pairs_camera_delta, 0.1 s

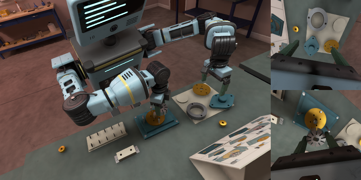R 119 84 694, 16 73 67, 41 -67 62, 60. L 368 -21 702, 16 73 67, -33 -60 73, 110. Base. Camera 676, -16 -73 -67

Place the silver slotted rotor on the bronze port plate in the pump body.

R: position x=+1 y=-1 z=-1 rotation rx=+0.0 ry=-0.1 rz=+0.1 grip=-10 | L: position x=+1 y=+0 z=+0 rotation rx=-0.1 ry=+0.0 rz=+0.0 | base forward=-26 left=+13 turn_left=-5.0
